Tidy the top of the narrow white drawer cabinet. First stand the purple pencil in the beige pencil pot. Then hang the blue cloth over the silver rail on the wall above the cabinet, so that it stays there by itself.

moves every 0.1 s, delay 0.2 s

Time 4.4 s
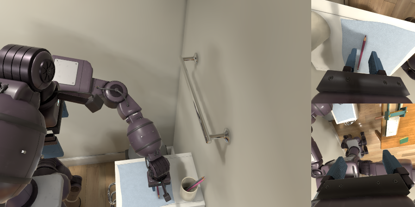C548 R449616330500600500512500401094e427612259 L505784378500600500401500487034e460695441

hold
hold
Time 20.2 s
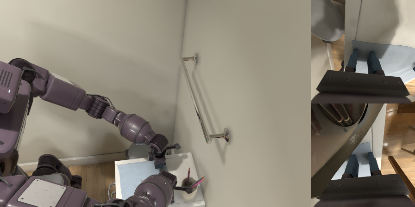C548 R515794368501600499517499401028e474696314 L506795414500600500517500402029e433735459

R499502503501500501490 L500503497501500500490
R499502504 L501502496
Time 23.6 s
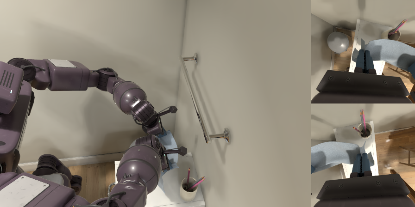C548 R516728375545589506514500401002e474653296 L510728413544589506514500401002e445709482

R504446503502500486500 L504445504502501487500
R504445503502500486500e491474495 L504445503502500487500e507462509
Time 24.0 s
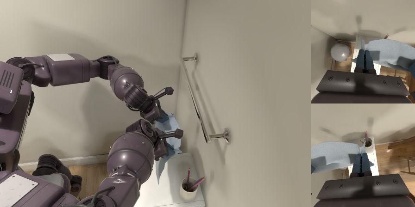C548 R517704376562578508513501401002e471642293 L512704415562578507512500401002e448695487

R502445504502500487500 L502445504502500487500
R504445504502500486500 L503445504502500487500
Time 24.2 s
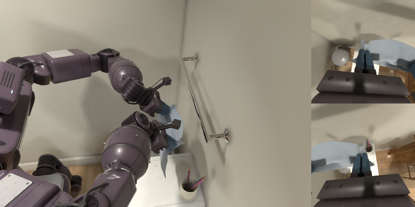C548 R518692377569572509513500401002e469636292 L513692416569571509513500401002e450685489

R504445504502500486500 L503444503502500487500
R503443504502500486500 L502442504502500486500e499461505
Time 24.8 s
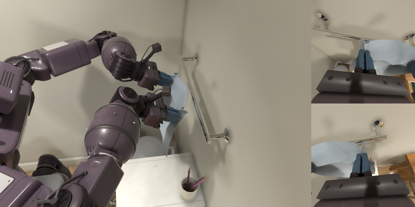C548 R520656379587548512513501401002e463624290 L515655418588547511513500401002e450664491

R505446504502500488500 L505446504502500488500
R509447503501500489500e492484504 L508447504502500489500
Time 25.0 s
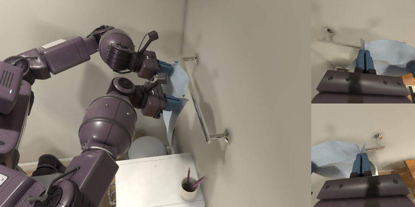C548 R520644380592538512512500401002e461620291 L515644419592538512513500401002e450659491

R516454504501500492500e495487508 L515454504501500492500
R524462505501500495500e499492510 L523462505500500495500
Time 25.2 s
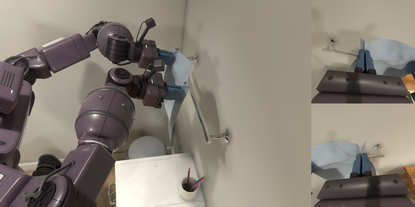C548 R521632381595530512512500401002e459617291 L516632420595530512513500401002e450654490

R530472505 L530471505500500497500
R533480504500500499500 L533480504
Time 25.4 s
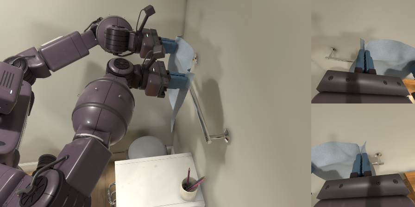C548 R524621382596523512512500401002e458614293 L519621421596524513513500401002e450649489

R535487505 L535488505
R533493505 L533494505
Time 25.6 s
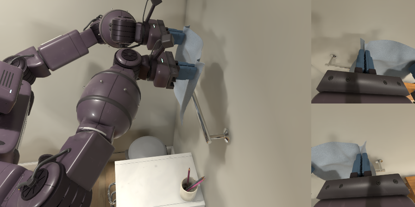C548 R530615383597522512512500401002e459613296 L525615422597522513513500401002e451646486

R529498504 L529498504
R525501503 L525500503
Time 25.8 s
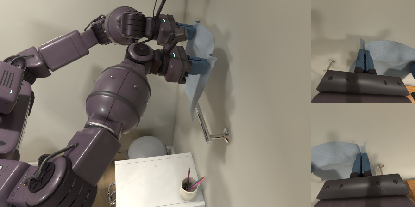C548 R538612384597522512512500401002e460613300 L533611423597521513513500401002e452645483

R518501502 L518501502
R511501502 L511501501
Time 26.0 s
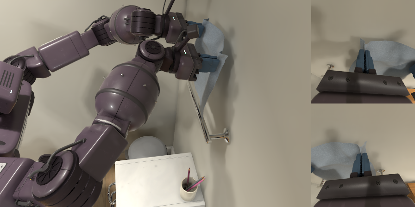C548 R544611385597522512512500401002e462614303 L539611424597521513513500401002e453645481

R505500501
R501500500 L501501500
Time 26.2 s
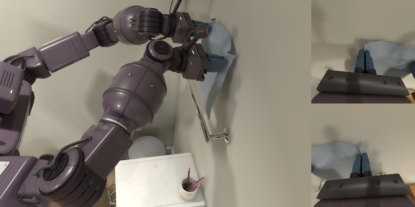C548 R549611385597522512512500401002e463615305 L544611424597521513513500401002e454645479

hold
hold
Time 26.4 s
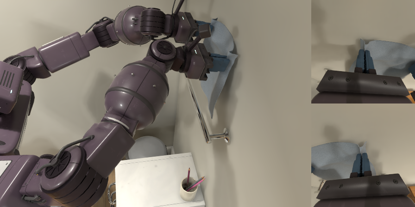C548 R550611385597521512512500401002e464616306 L545611424597521513513500401002e454645478

hold
hold
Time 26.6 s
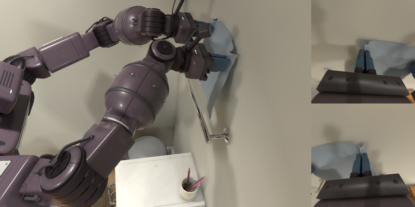C548 R550611385597521512512500401002e464616306 L545611424597521513513500401002e454645478

hold
hold
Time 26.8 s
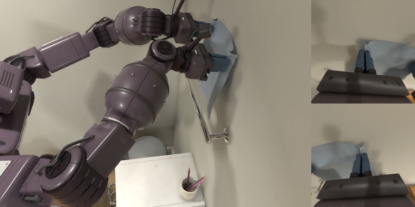C548 R550611385597521512512500401002e464616306 L545611424597521513513500401002e454645478

hold
hold
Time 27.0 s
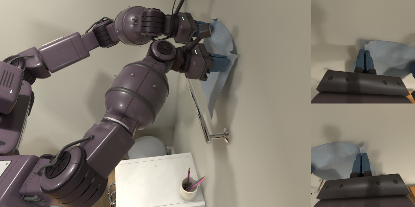C548 R550611385597521512512500401002e464616306 L545611424597521513513500401002e454645478

hold
hold
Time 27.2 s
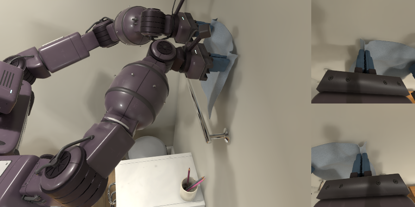C548 R550611385597521512512500401002e464616306 L545611424597521513513500401002e454645478

hold
hold
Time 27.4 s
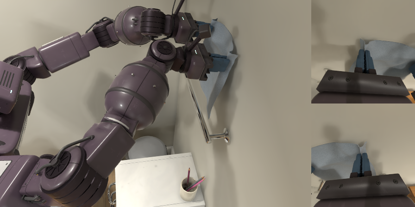C548 R550611385597521512512500401002e464616306 L545611424597521513513500401002e454645478

hold
R500501500
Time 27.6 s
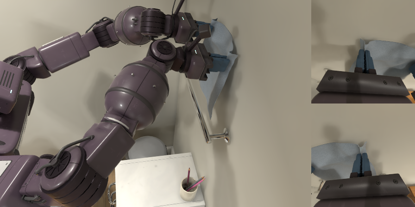C548 R550611385597521512512500401002e464616306 L545611424597521513513500401002e454645478

R500504500 L500504500
R500509500 L500509500
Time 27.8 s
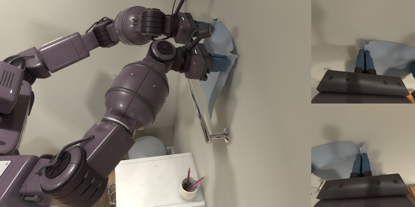C548 R550611385597521512512500401002e464616306 L545611424597521513513500401002e454645478

R500519500 L501519500
R500527500 L501527500
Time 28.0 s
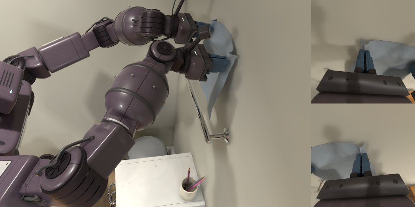C548 R550612385597521512512500401002e464616306 L545612424597521513513500401002e454645479

R500535500e504510494 L500535500
R499539501 L500538500
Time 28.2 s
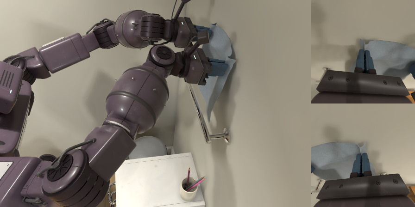C548 R550617385597521512512500401002e464617305 L545617424597521513513500401002e454647480

R498540501 L499540500
R499541500 L500540501e496520511
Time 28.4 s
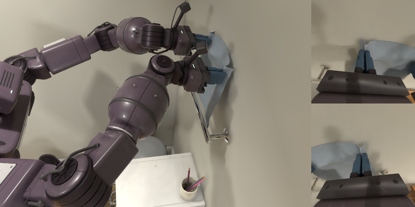C548 R550625385597521512512500401002e465620304 L545625424597521513513500401002e454652482

R500541500 L500541501
R499541501 L499540501
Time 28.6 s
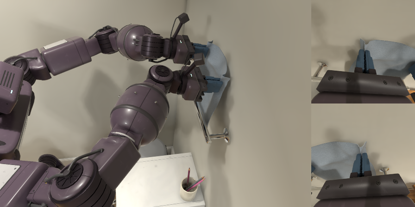C548 R549633385597521512512500401002e467623303 L544633424597521512513500401002e454657484

R495537501 L496538499
R491532499 L492532499
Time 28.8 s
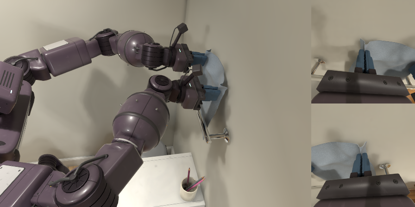C548 R549642385597521512512500401002e468626302 L544642424597521512513500401002e453661486

R483521497500500501500 L483522498501500501500
R476514497500499502500 L476514497500500502500
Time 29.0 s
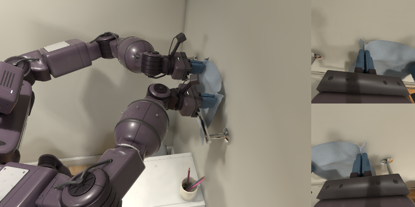C548 R548650386597521512512500401002e470630302 L543650424597521512513500401002e453666487

R472511496500500504500 L472511496499500504500
R472515495499500506500e496496492 L472514496499500506500e494502509
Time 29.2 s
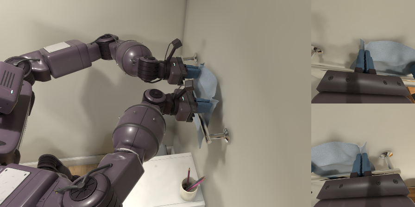C548 R544654385597522513513500401002e470632300 L539654424597522512513500401002e452669489

R476521497499500507500e497498494 L477521496500500507500e495503507
R482525498499500507500 L483525497499500507500e497507505
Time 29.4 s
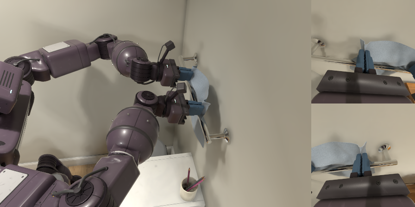C548 R538656384596525513513500401002e469632298 L533656423596525512513500401002e450670491

R490527499499500507500 L491527499499500507500
R497524499499500506500 L497525500500500506500
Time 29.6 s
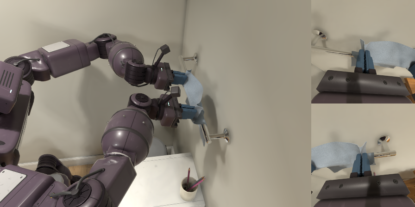C548 R533661384595530513513500401002e468631296 L528661422595530512512500401002e449671493

R500516500499500504500 L500516500500500504500
R500509500 L500508499
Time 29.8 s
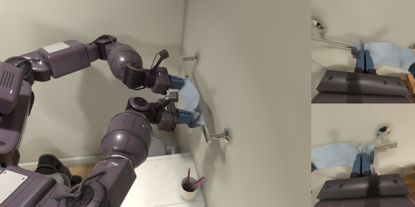C548 R531667383593535512513500401002e469633296 L526667422593535512513500401002e449673494

R500504501500500501500 L500504500499500501500
hold
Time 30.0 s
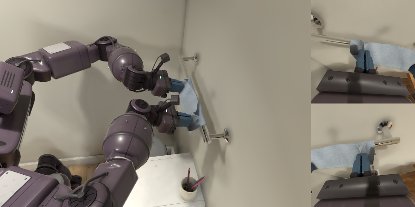C548 R531670383592537512513500401002e470634296 L526669422592537512513500401002e449674494

R501500500
hold
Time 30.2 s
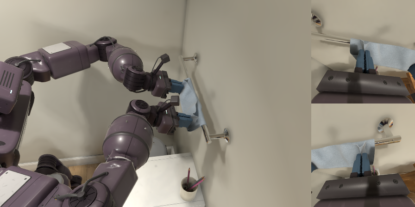C548 R531671384592537512513500401002e470634296 L526670422592538512513500401002e448675494

hold
hold
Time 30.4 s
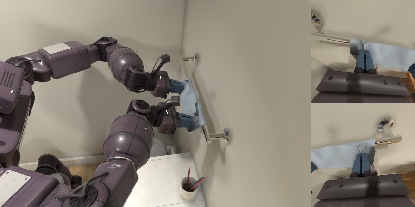C548 R532671384592538512513500401002e470635296 L526670422592538511513500401002e448675494

hold
hold
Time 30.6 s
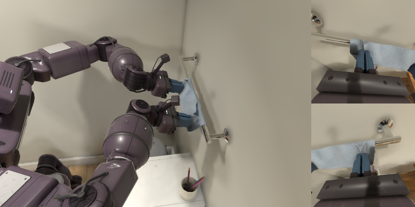C548 R531670384592537512513500401002e470634296 L526670422592537511512500401002e448675494

hold
L500500500
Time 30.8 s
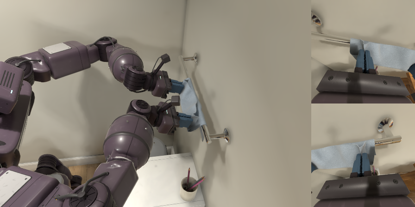C548 R532671384592538512513500401002e470635296 L526670422592538511513500401002e448675494

hold
hold
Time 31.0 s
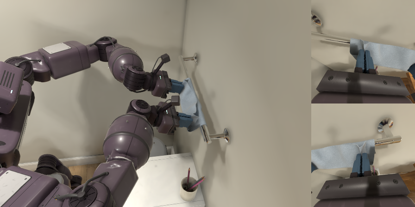C548 R531670384592537512513500401002e470634296 L526670422592537511512500401002e448675494

hold
hold
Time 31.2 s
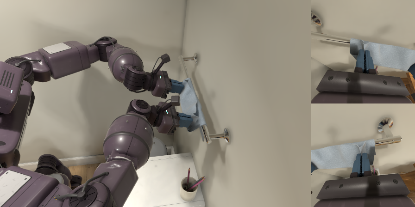C548 R532671384592538512513500401002e470634296 L526670422592538511513500401002e448675494

R500498500 L499498500
R499496500 L499496500
R498491499 L499492500
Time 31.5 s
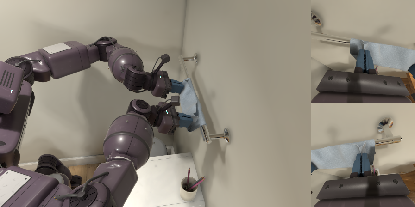C548 R531670384592538512513500401002e470634296 L526670422592538511513500401002e448675494

R498488499 L499489500501500500500
R499487500 L499486500
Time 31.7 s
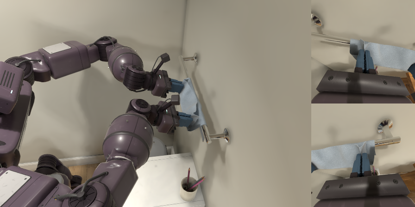C548 R531669384592538512513500401002e470634296 L526669422592537511512500401002e448675494

R500488500 L499487500
R500490500 L500490500
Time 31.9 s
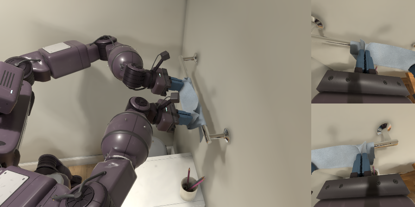C548 R531666383592537512513500401002e469633296 L526667422592537512512500401002e449673493

R500494500 L501494500
hold
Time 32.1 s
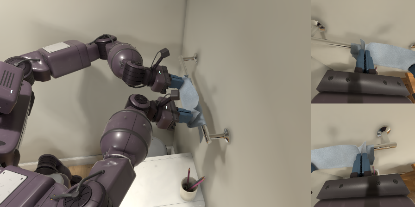C548 R531664383592537512513500401002e468632296 L526664422592537512512501401002e449672493

hold
R500499500
